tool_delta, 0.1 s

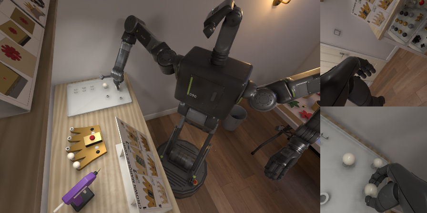R -283 852 935, 0 100 0, -26 0 97, 28, tips 15 25 124, 24 68 125, 6 67 126, -10 40 63, -21 39 57. L 566 734 258, 4 89 -45, 94 11 32, 60, tips 15 -9 124, 21 -84 125, 4 -84 125, -12 -85 122, -27 -84 111. Base. Camera 896, 4 75 66, 100 -5 0

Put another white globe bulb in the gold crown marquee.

R500500494500500500485t501513497i499495499m500492498r500500498l501500498 L500500500500500500500t500500500i500500500m500500500r500499500l499497498 B500500500
